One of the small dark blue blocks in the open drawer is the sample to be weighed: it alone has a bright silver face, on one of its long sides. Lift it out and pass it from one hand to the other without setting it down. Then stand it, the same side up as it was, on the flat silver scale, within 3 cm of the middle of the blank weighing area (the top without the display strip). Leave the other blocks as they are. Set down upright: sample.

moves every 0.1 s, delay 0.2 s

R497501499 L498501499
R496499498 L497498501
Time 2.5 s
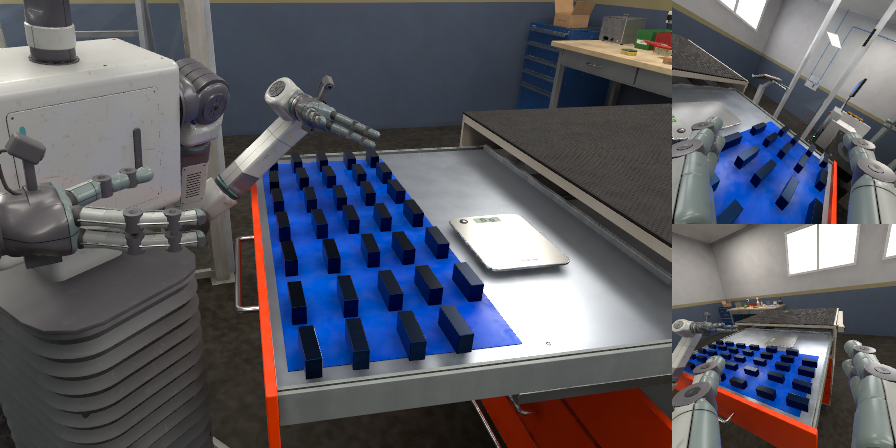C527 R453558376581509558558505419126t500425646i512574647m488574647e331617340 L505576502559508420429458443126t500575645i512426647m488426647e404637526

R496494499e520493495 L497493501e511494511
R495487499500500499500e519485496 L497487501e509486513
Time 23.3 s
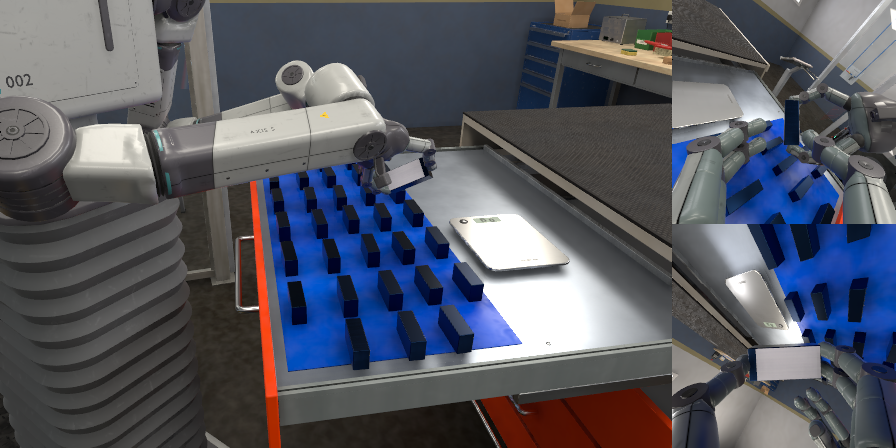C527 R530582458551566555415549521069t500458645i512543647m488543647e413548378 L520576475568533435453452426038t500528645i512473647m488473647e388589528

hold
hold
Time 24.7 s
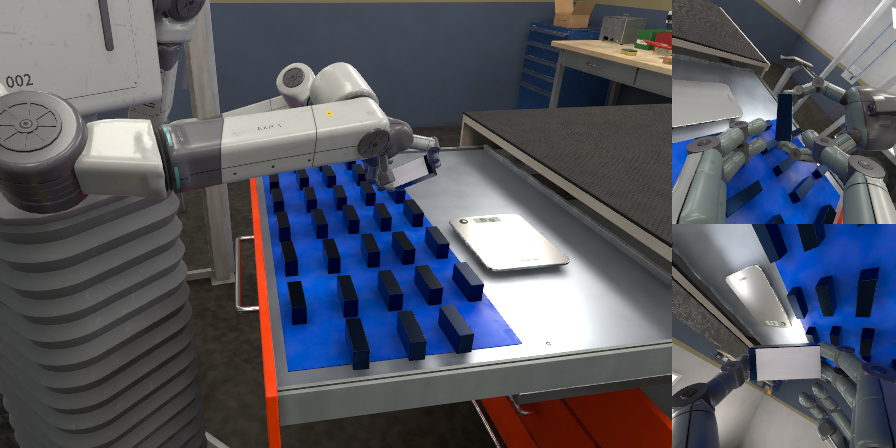C527 R532582460552565555415548522069t500458645i512543647m488543647e414547380 L521577474568533435453452426038t500528645i512473647m488473647e388589527

L514509483e539511489
L512508485e537509491
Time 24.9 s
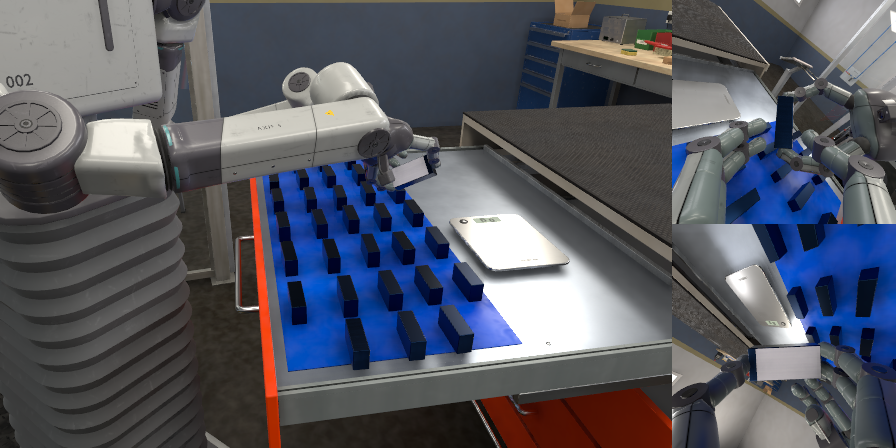C527 R532582460552565555415548522069t500458645i512543647m488543647e414547380 L525578471568532434453450427038t500528645i512473647m488473647e391591526

L509506489
L506505491
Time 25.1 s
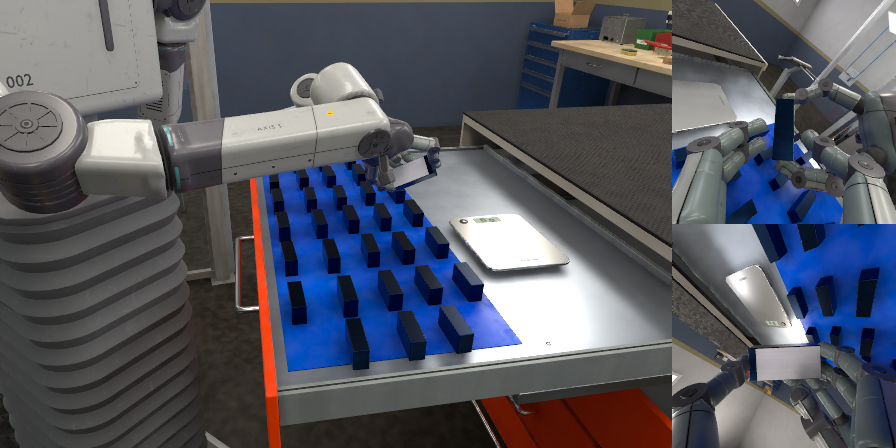C527 R532582460552565555415548522069t500458645i512543647m488543647e414547380 L529580467568531433452450428038t500528645i512473647m488473647e395592524

hold
L498501498
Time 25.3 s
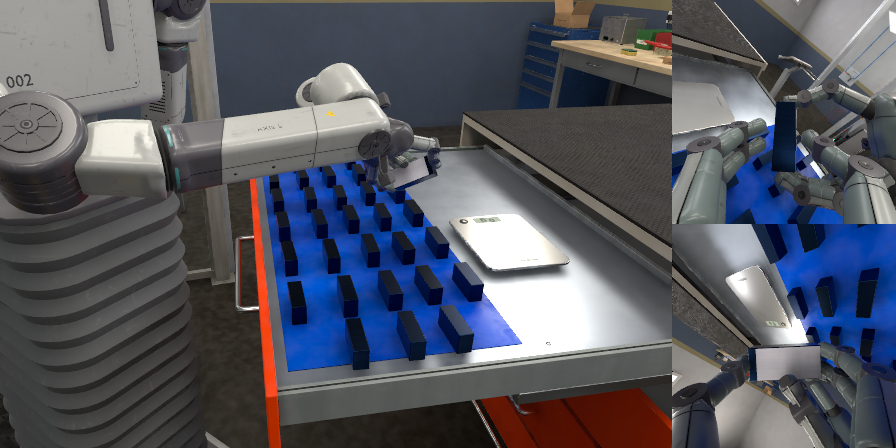C527 R532582460552566555415548523069t500458645i512543647m488543647e414547380 L531581465568531433452450428038t500528645i512473647m488473647e398593522

Lt500498500i500503500m500503500
Lt500492500i500508500m500508500
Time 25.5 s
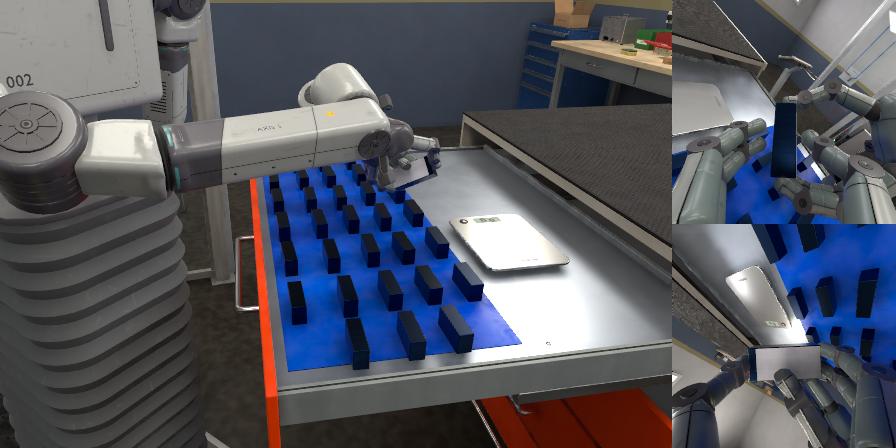C527 R532582460552566555415548522069t500458645i512543647m488543647e414547380 L532582464568531434452450428038t500528645i512473647m488473647e399593522

Lt500488500i500512500m500512500
Lt500498500i500502500m500502500
Lt500489496i500509497m500509497
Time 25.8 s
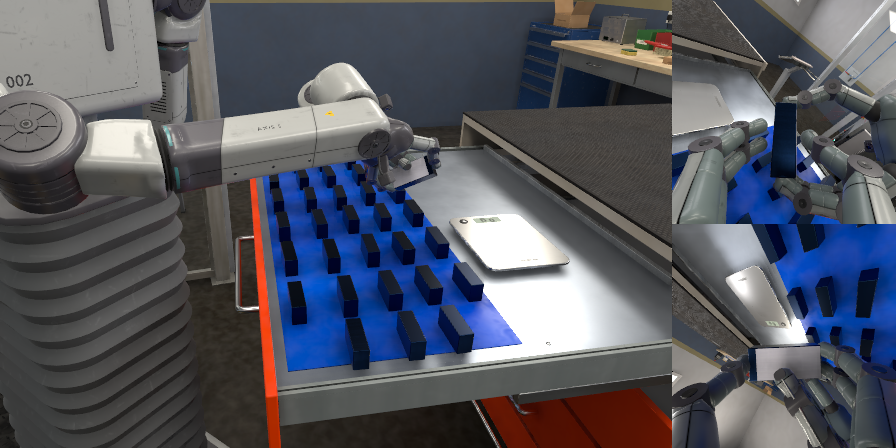C527 R532582460552566555415548522069t500458645i512543647m488543647e414547380 L532581464568531434452450428033t500526645i512476647m488476647e399593522

Lt500480491i500515494m500515494
Lt500472486i500522491m500522491
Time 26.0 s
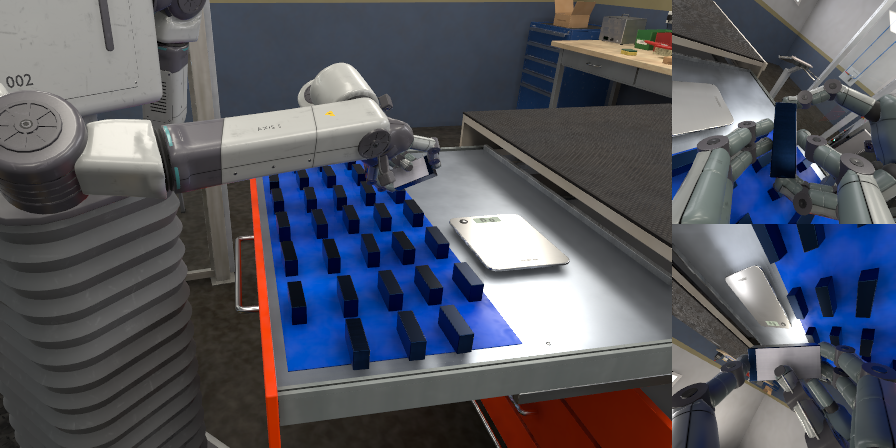C527 R532582460552565555415548522069t500458645i512543647m488543647e414547380 L532581464568531434452450428023t500521645i512481647m488480647e399593522

hold
Lt500475488
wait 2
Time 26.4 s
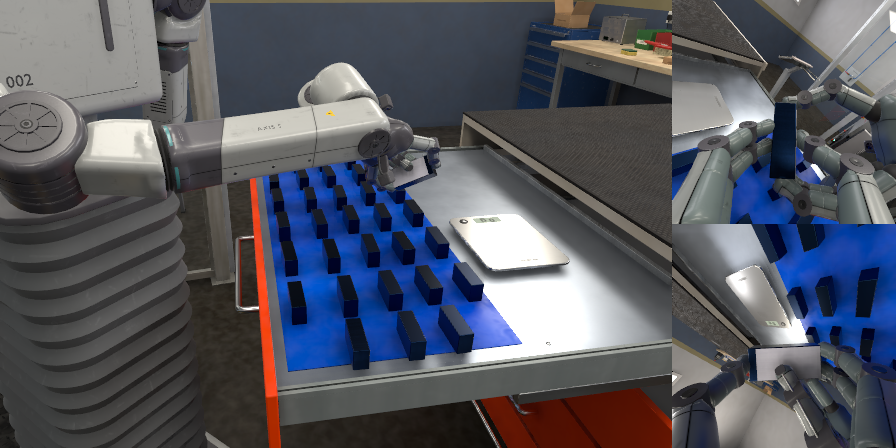C527 R532582460552566555415548523070t500457645i512544647m488544647e414547380 L532582464568531434453450428018t500518644i512483646m488483646e400593522

R493490508t500516498i500487499m500487499
Rt500499500i500500501m500500501
Ri500501500m500501500
R493489508t500499500i500501500m500501500
Rt500499500i500501500m500501500
Rt500498500i500502500m500502500
Rt500494500i500504500m500504500
Rt500495500
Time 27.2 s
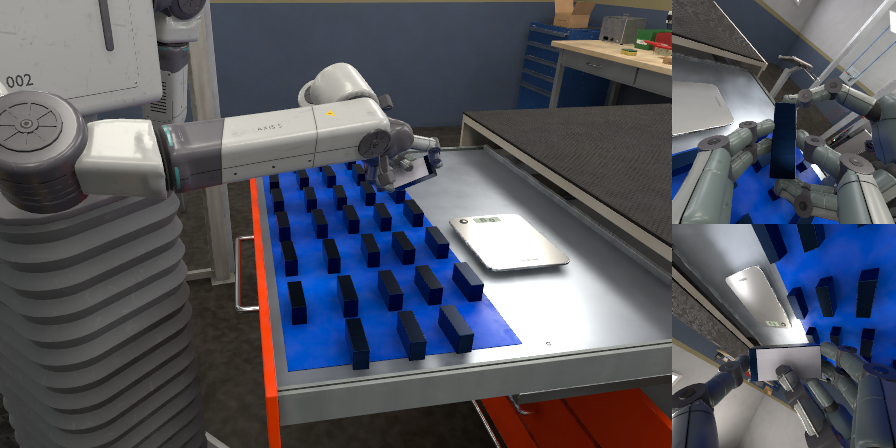C527 R532582460552566555415548523074t500455645i512546647m488546647e414547380 L532582464568531434452450428018t500518644i512483646m488483646e400593522

Ri500502500m500501500
Rt500499500i500499500
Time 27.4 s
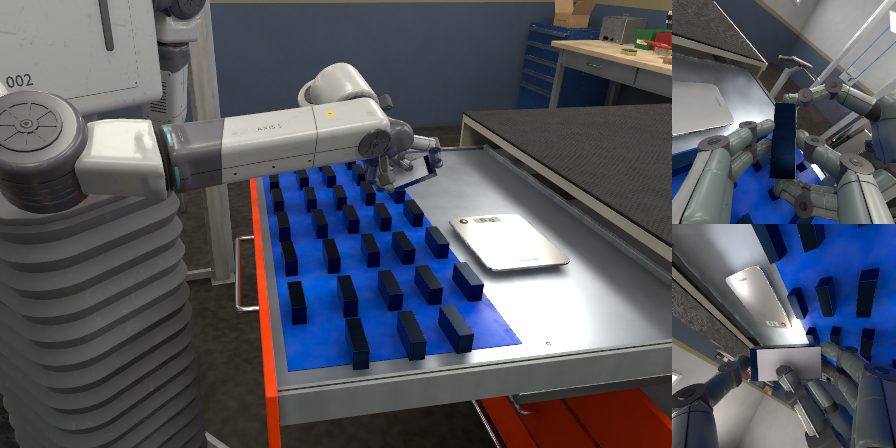C527 R532582460552566555415548523077t500453645i512548647m488548647e414547380 L532582464568531434452450428018t500518644i512483646m488483646e399593522

R491488506t500496500i500503500m500503500
R487485501e507497519
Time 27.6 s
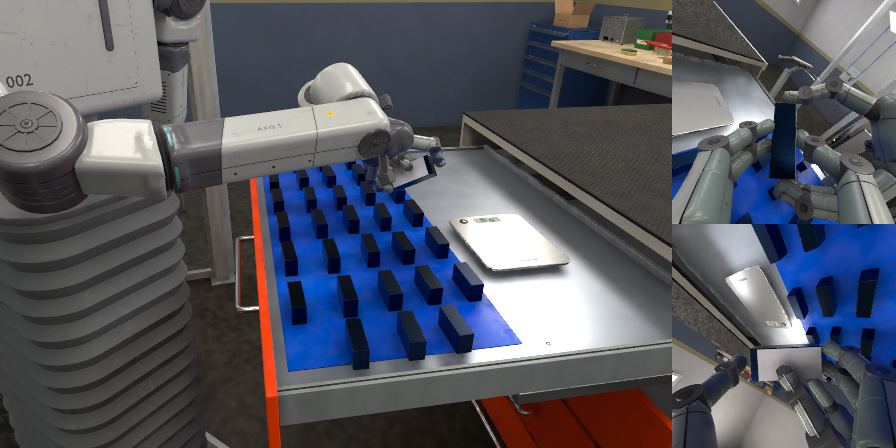C527 R532582460552566555415548523082t500450645i512549647m488549647e414547380 L532582464568531434452450428018t500518644i512483646m488483646e399593522

R482481492500499498500 L502501500
R477477485500499499500 L509501503501500500500
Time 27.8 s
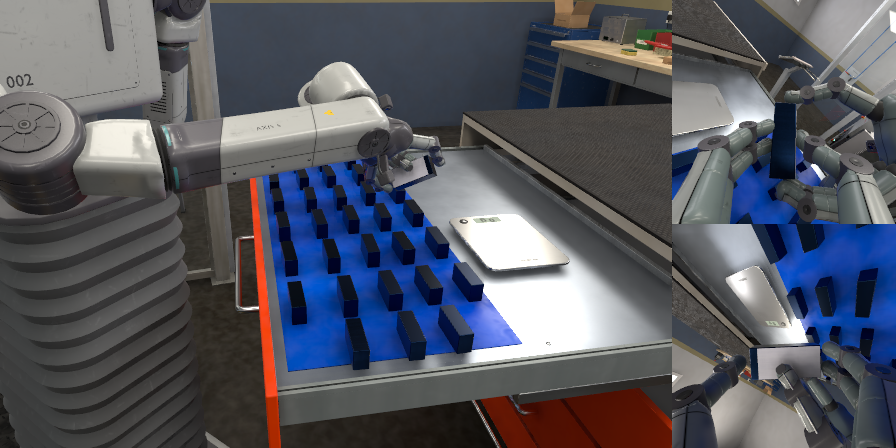C527 R531581459552566555415548522085t500449645i512550647m488550647e413547379 L532582464568531434452450428018t500518644i512483646m488483646e399593522

R473475478500499500500 L520502506504501501500
R467474476 L532503508509503502500
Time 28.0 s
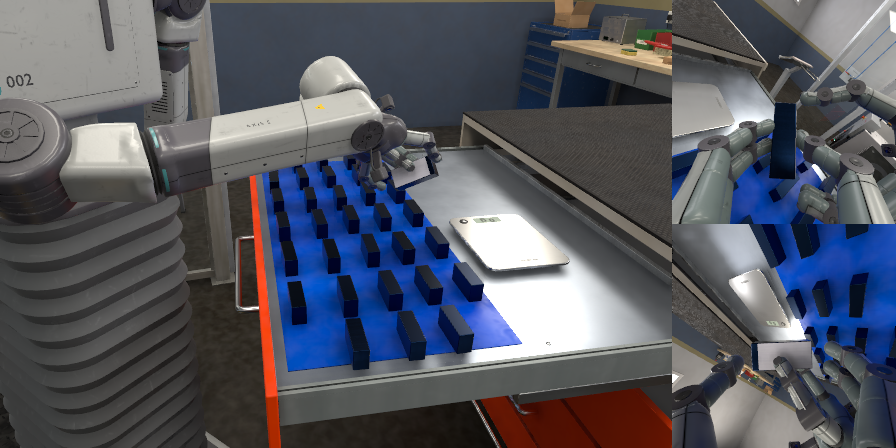C527 R529579457552565555416548523088t500447645i512552647m488552647e411549376 L532582465568531434452450428018t500518644i512483646m488483646e400593522

R466475475 L542504511514504503500e578498512
R468480475 L547505514517504504500e582492511
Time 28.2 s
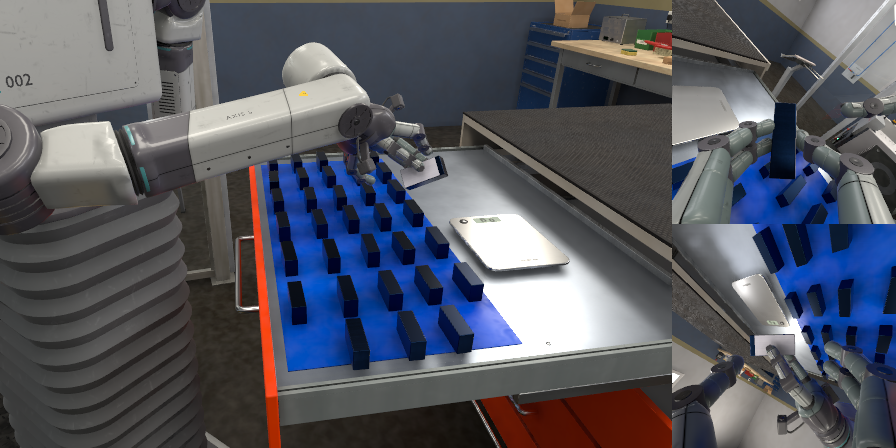C527 R524574452552566555415548522088t500447645i512552647m488552647e408548369 L537582466567534434452451427018t500518644i512483646m488483646e406594523

R472486478 L547508514517503505500e580485511
R478491484 L546511514518504504500e576479509
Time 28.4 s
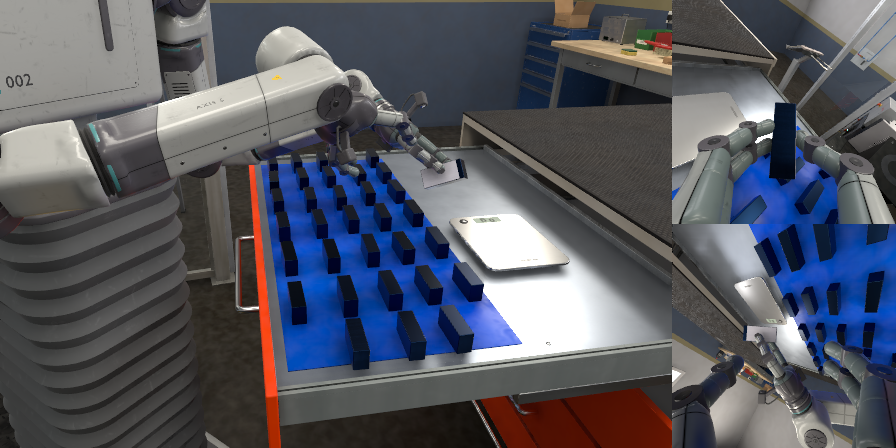C527 R515568446552565555416549522089t500447645i512552647m488552647e404548361 L549584469563544436451460423018t500518644i512483646m488483646e419594526

R486495491 L544515513518504504500e570475505
L543520512518504504500e564472499
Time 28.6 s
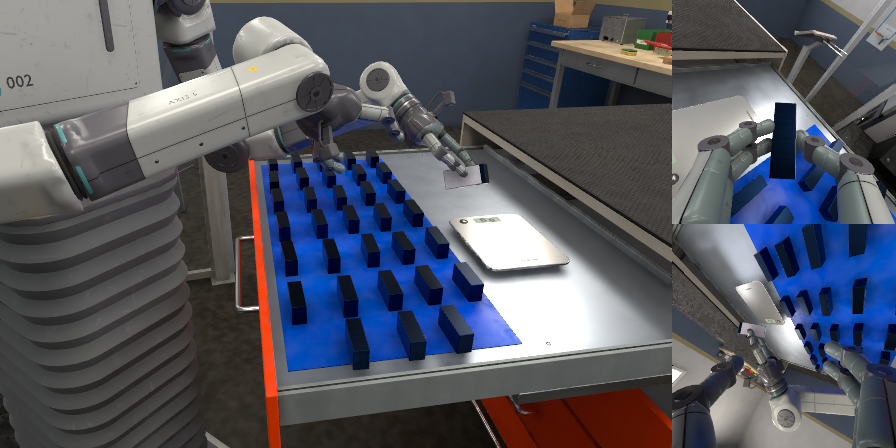C527 R510565441552565555416549522089t500447645i512552647m488552647e399548355 L560586472560554441450468419018t500518644i512483646m488483646e433591529

L538527511518504504500e557472494
L532533510517503504500e550473490
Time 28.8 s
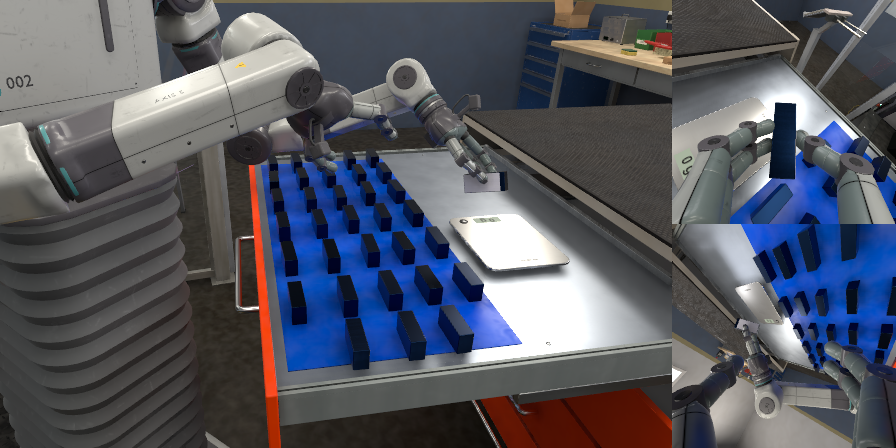C527 R508564440552566555415549522089t500447645i512552647m488552647e397548352 L571590475556564448448478418018t500518644i512483646m488483646e446587532

R497500499 L523536507516503504500e541477486
L513534504513503503500e532482483
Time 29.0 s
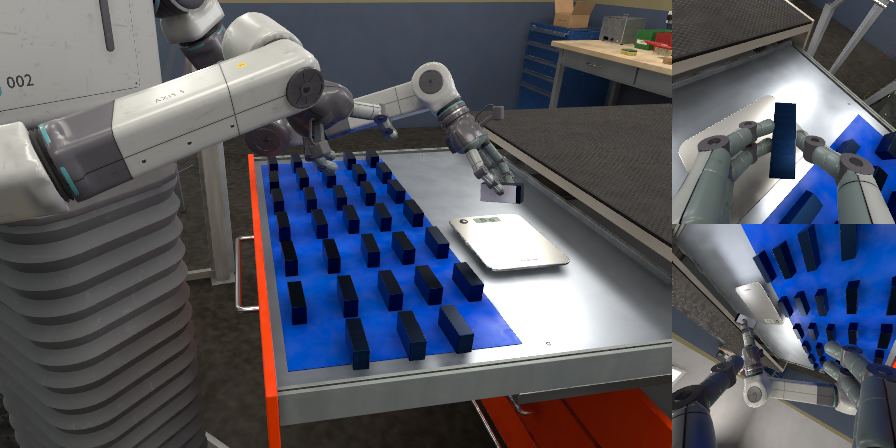C527 R508564440552566555415548522089t500447645i512552647m488552647e397548352 L580597478552572455446488417018t500518644i512483646m488483646e456582532

L505531501509502502500
L501524501505501500500
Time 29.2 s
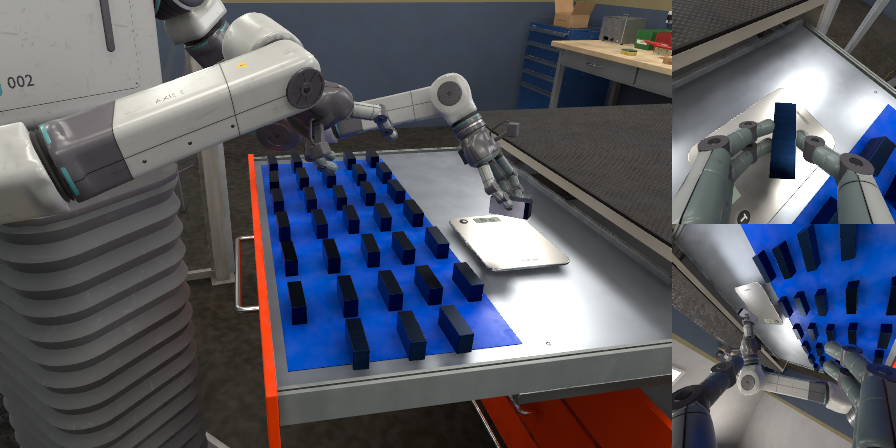C527 R508564440552566555415548522089t500447645i512552647m488552647e397548352 L585606479549579462444495417018t500518644i512483646m488483646e462578531

L499515501
hold
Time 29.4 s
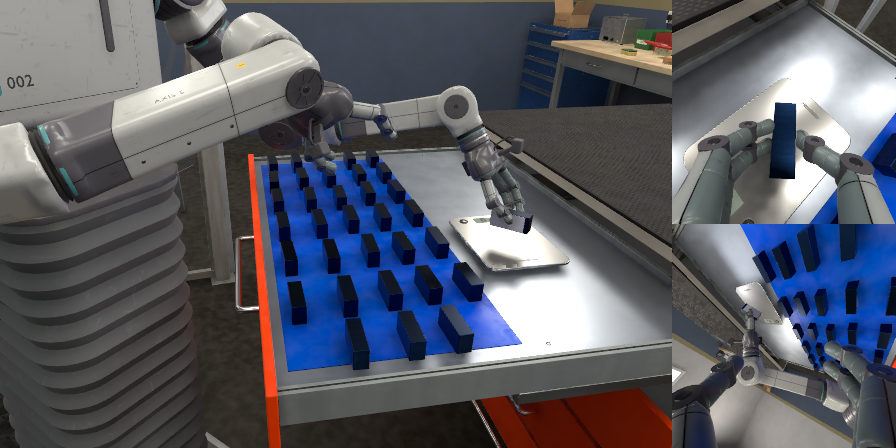C527 R508564440552566555415548522089t500447645i512552647m488552647e397548352 L586612479547581466443499418018t500518644i512483646m488483646e464577530

hold
hold
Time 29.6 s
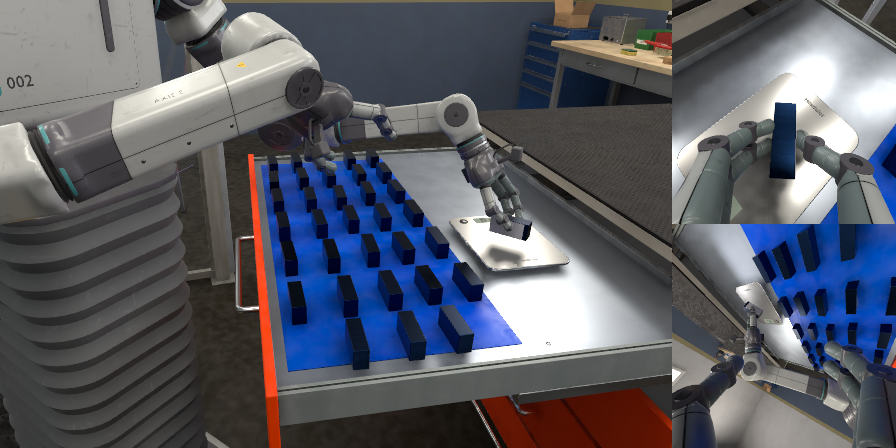C527 R508564440552566555415548522089t500447645i512552647m488552647e397548352 L586615479547582467442500418018t500518644i512483646m488483646e464577530

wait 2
R498500499
R498500498 L499497501
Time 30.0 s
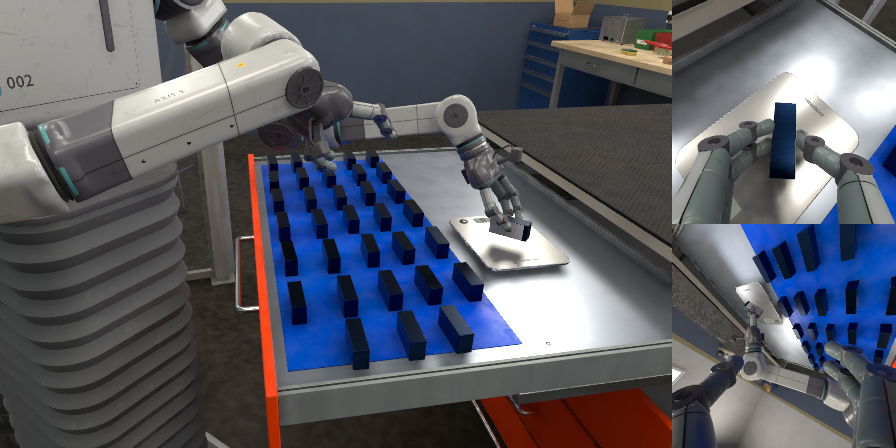C527 R508564440552566555415548522089t500447645i512552647m488552647e397548352 L586615479548581467443500418018t500518644i512483646m488483646e464578530

L500497501
R498500498 L499497501
hold
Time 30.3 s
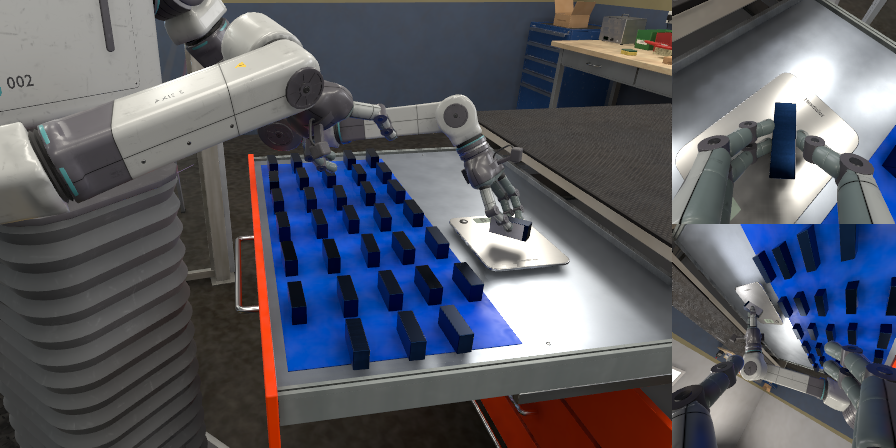C527 R508564440552566555415548522089t500447645i512552647m488552647e397548352 L586615479548581467443500418018t500518644i512483646m488483646e464577530

hold
hold
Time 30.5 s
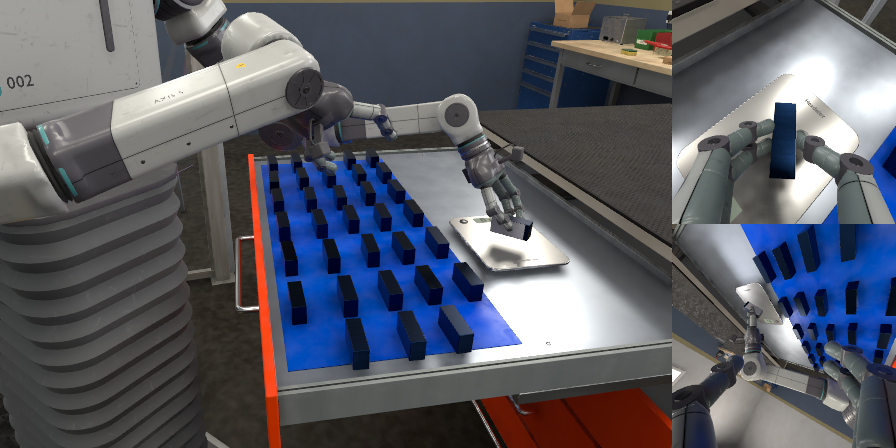C527 R508564440552566555415548522089t500447645i512552647m488552647e397548352 L586615479548581467443500418018t500518644i512483646m488483646e464577530

L499505501500500501500
L499510501
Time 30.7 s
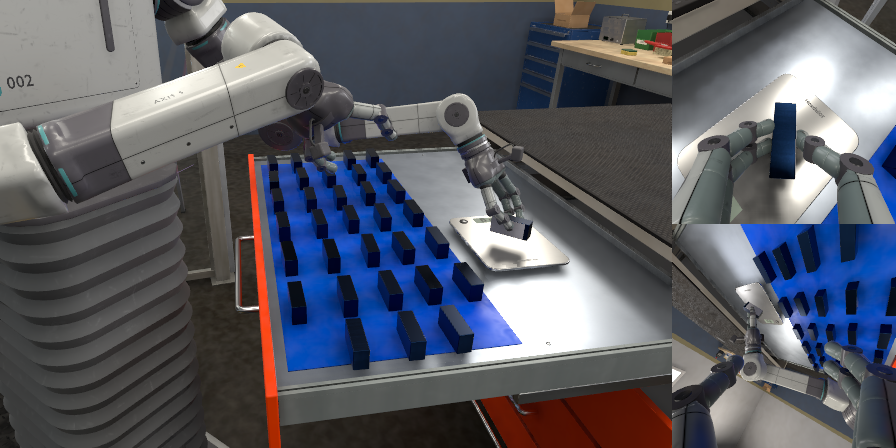C527 R508564439552566555415548522089t500447645i512552647m488552647e397548352 L586615479548581467443500418018t500518644i512483646m488483646e464577530

L499509501
L498506501t500481492i500516494m500516494
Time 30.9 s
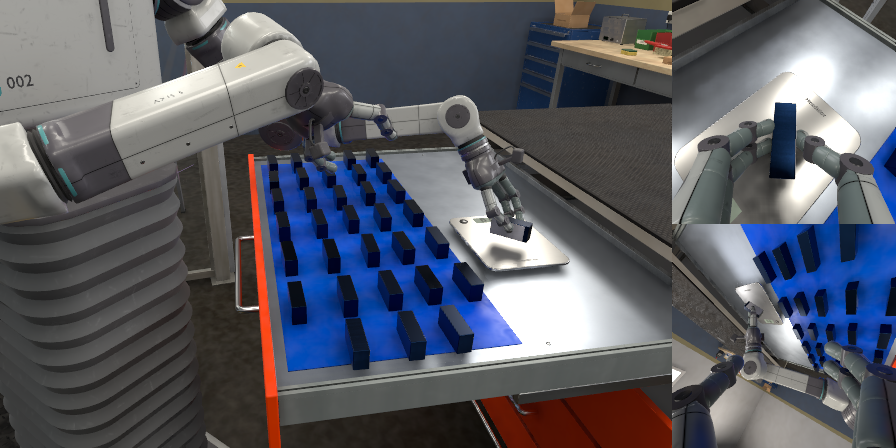C527 R508564439552566555415548522089t500447645i512552647m488552647e397548352 L586616480547582467442499418018t500518644i512483646m488483646e465577530

L498502500t500493498i500505499m500506499
L498499500t500501500i500499500m500499500
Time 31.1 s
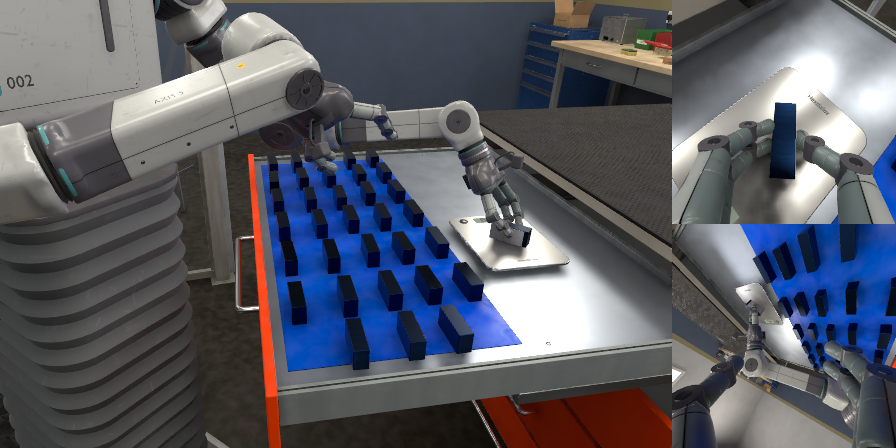C527 R508564439552566555415548522089t500447645i512552647m488552647e397548352 L587619480546582467442499418018t500518644i512483646m488483646e465577530

Lt500501500i500499500m500499500
Lt500501500i500498500m500498500
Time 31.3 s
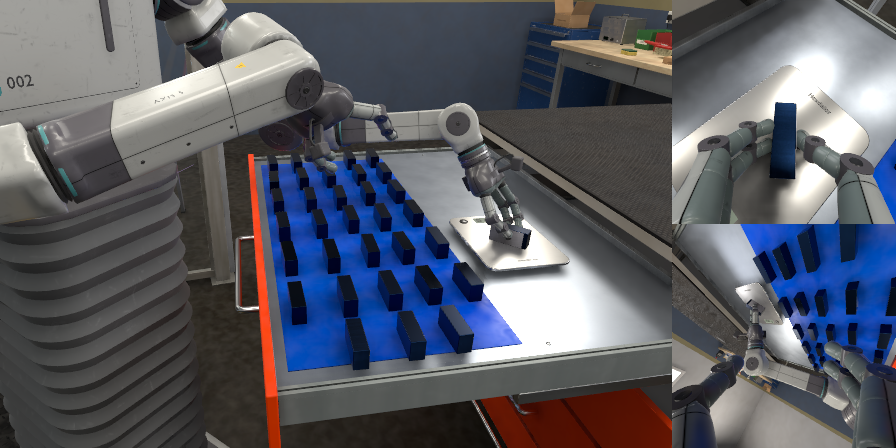C527 R508564439552566555415548522089t500447645i512552647m488552647e397548352 L586620480546582467443499418019t500518645i512482646m488482646e464577530

Lt500502500i500498500m500498500
Lt500506500i500494500m500494500
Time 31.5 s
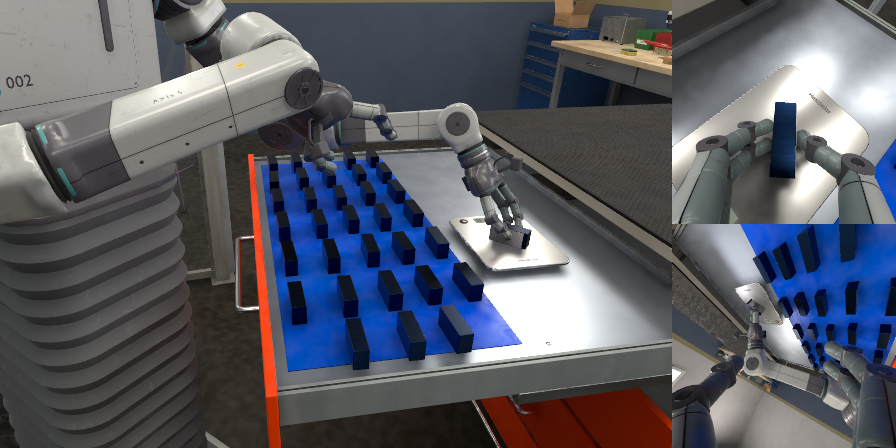C527 R508564439552566555415548522089t500447645i512552647m488552647e397548352 L586620480546582467443499418022t500520645i512481646m488481646e464577530

Lt500509500i500493500m500493500
Lt500507500i500494500m500494500
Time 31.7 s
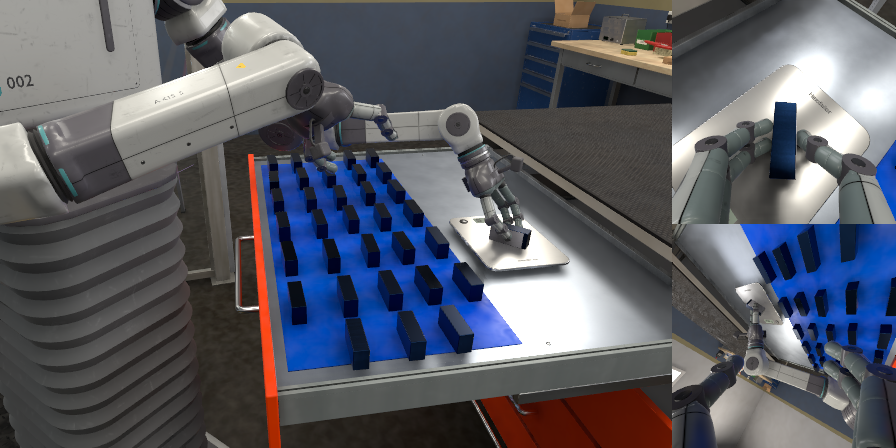C527 R508564439552566555415548522089t500447645i512552647m488552647e397548352 L586620480546582467443499418025t500521645i512480646m488479646e464577530

Li500496500
L498495500i500497500m500497500
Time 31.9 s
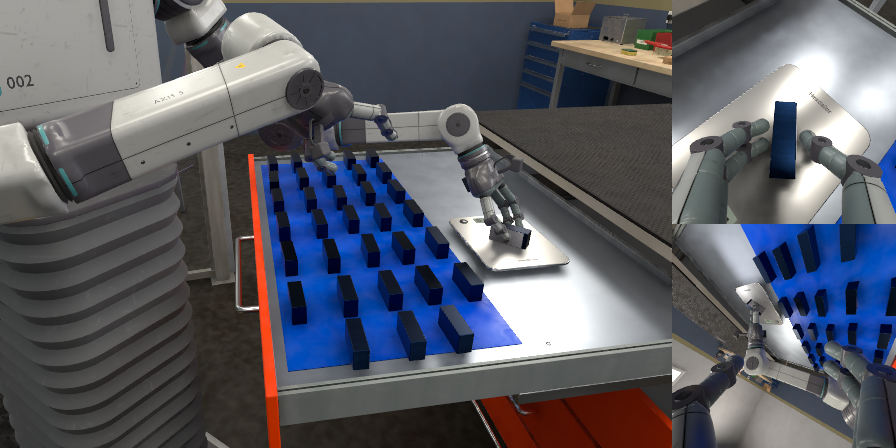C527 R508564440552566555415548522089t500447645i512552647m488552647e397548352 L586620480546582467443499418035t500527645i512475646m488475646e464577530

L495491503t500507500i500492500m500493500
L492485505t500508500i500492500m500492500e511493492
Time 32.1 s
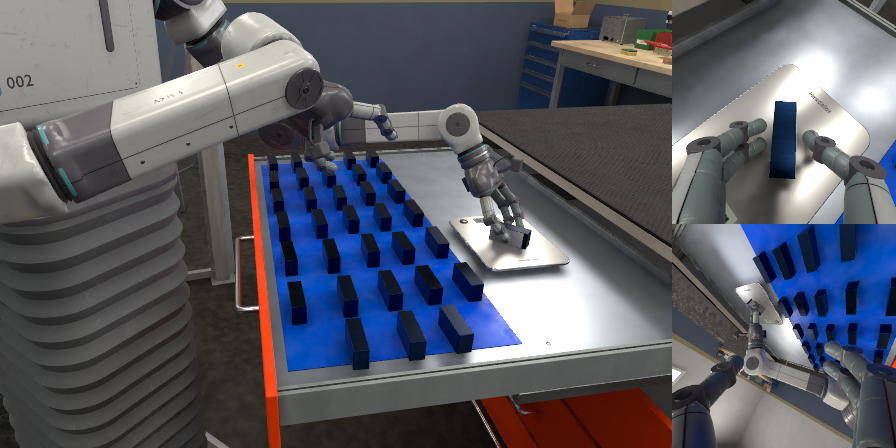C527 R508564439552566555415548522089t500447645i512552647m488552647e397548352 L586620480546582467443499418039t500529645i512473646m488473646e464577530

L488475508e509494496
L484466510e509493502
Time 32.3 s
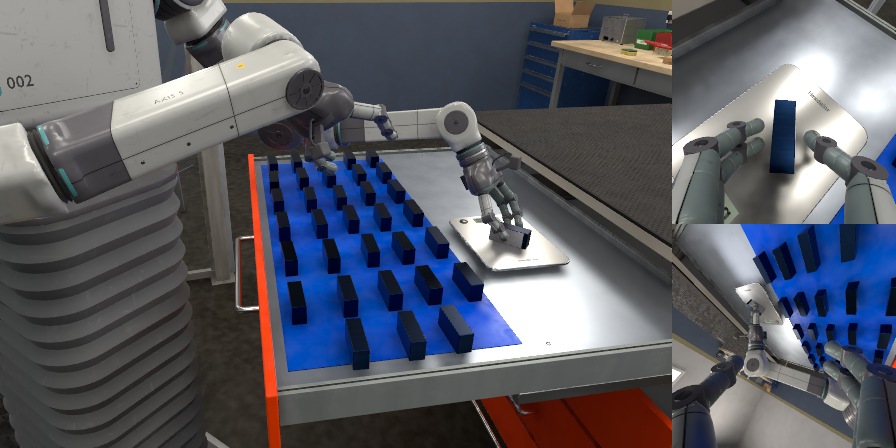C527 R508564439552566555415548522089t500447645i512552647m488552647e397548352 L585619481546582467443499418046t500532645i512469646m488469646e464577530

L483459512e511491506
L482456512e512489506
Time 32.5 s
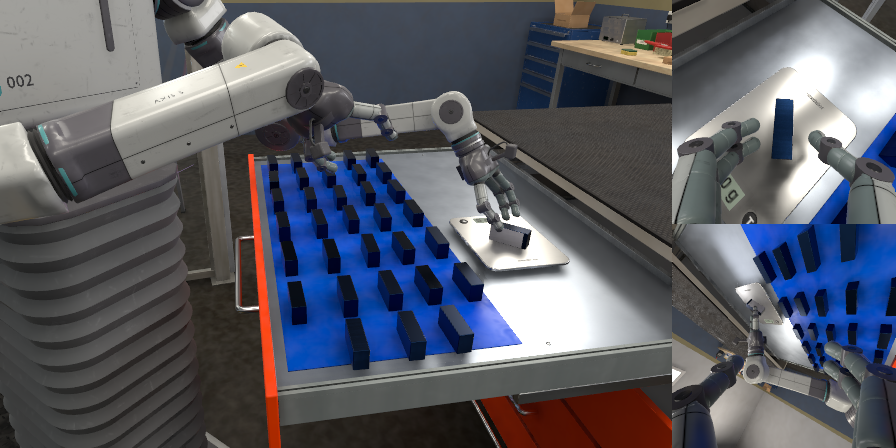C527 R508564439552566555415548522089t500447645i512552647m488552647e397548352 L583612482547582467442499418053t500536645i512465646m488466646e462578532

L484456511e514488504
L486457509e516487502
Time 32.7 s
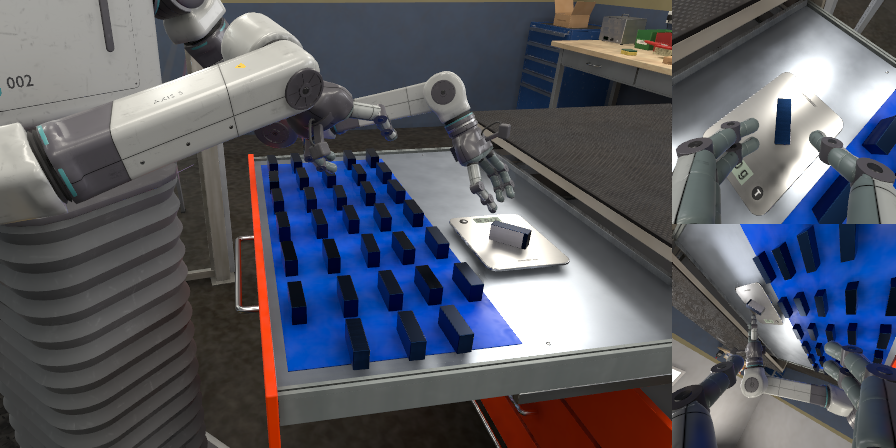C527 R508564440552566555415548522089t500447645i512552647m488552647e397548352 L579603485547582467442500418055t500537645i512465646m488465646e461578536

L489467507e517488498
L492477504
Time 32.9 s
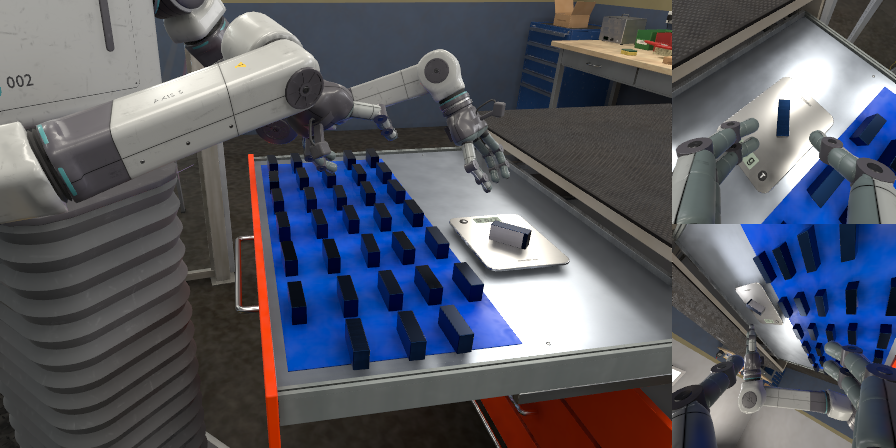C527 R508564440552566555415548522089t500447645i512552647m488552647e397548352 L576593487547582467443500418055t500537645i512465646m488465646e460577539

L495488502
L497495501
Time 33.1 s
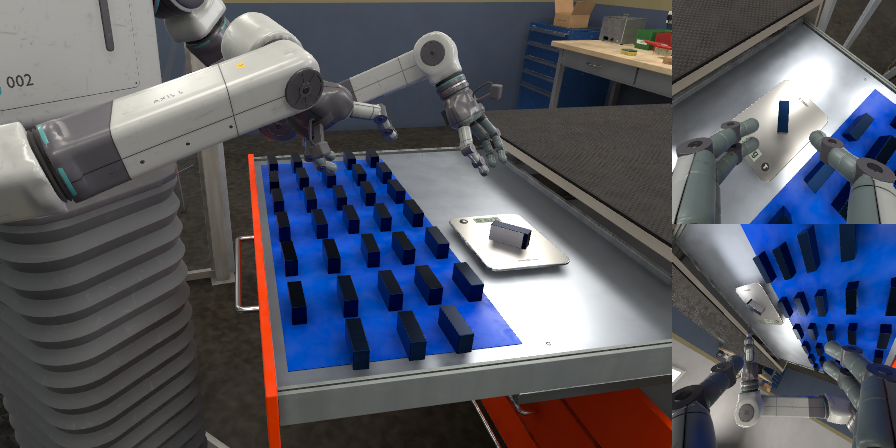C527 R508564440552566555415548522089t500447645i512552647m488552647e397548352 L574587488547582467443500418055t500537645i512465646m488465646e461575541

hold
hold
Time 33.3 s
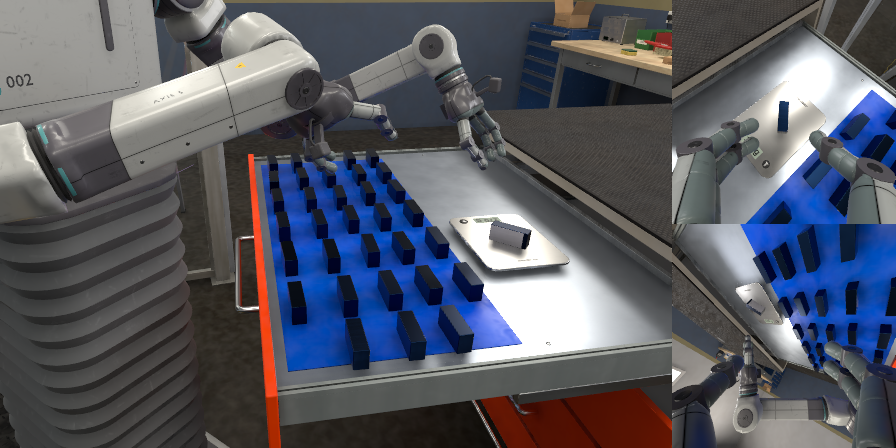C527 R508564439552566555415548522089t500447645i512552647m488552647e397548352 L574585489547582467443500418055t500537645i512465646m488465646e462574542

hold
hold
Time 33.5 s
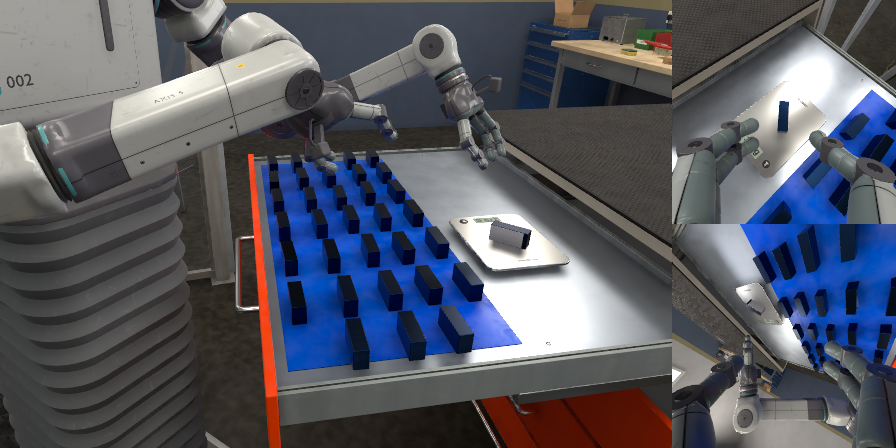C527 R508564439552566555415548522089t500447645i512552647m488552647e397548352 L574585489547582467443499418055t500537645i512465646m488465646e462574542

hold
hold
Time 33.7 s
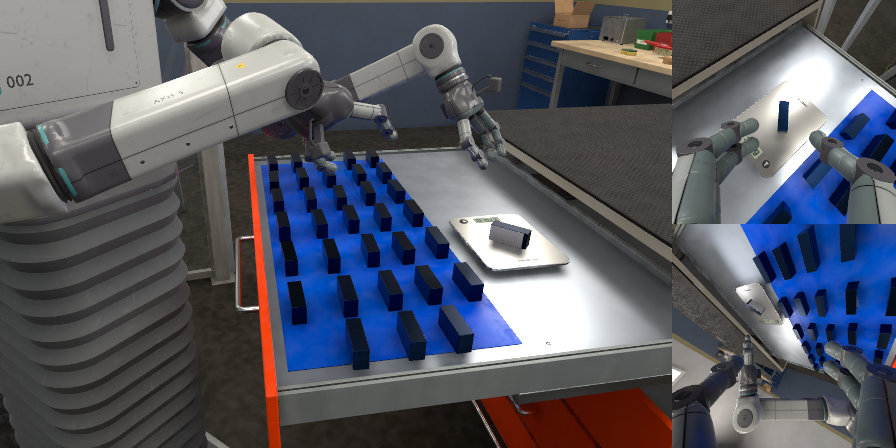C527 R508564440552566555415548522089t500447645i512552647m488552647e397548352 L574585489547582467442499418055t500537645i512465646m488465646e462574542

L498500500
hold
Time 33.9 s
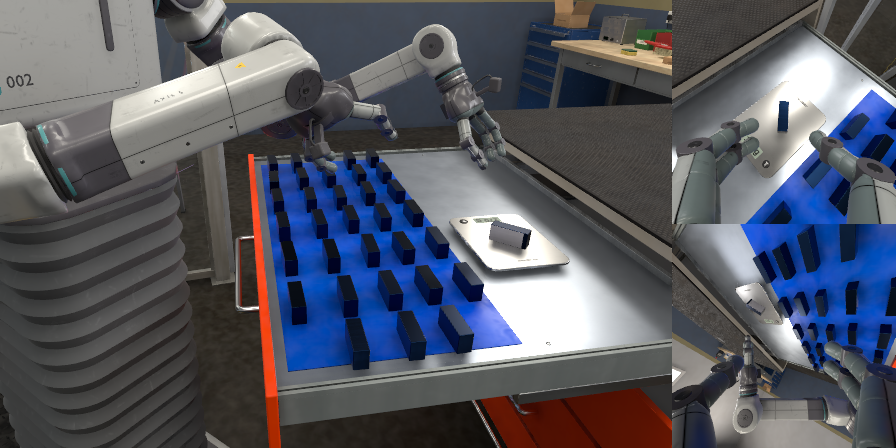C527 R508564440552566555415548522089t500447645i512552647m488552647e397548352 L574585489547582467442499418055t500537645i512465646m488465646e462574542

hold
hold
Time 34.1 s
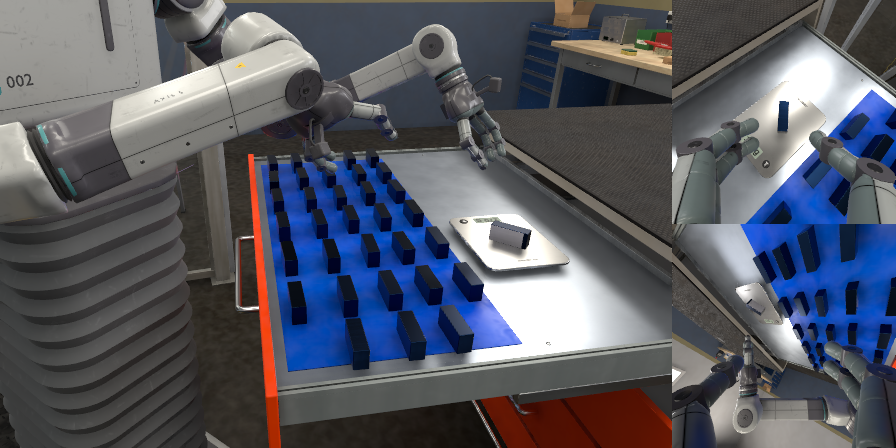C527 R508564440552566555415548522089t500447645i512552647m488552647e397548352 L574585489547582467442499418055t500537645i512465646m488465646e462574542

done
